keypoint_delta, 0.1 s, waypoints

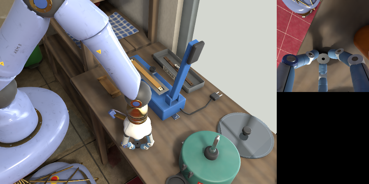R -3 745 460, -1 100 1, 83 0 56, 23, tips 0 -18 147, 18 11 147, -17 10 147. Base. Camera 1562, 0 73 69, 100 0 0

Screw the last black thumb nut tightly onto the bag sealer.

R500492500513500509487500491t500507496i492495495m511494494 B500500500
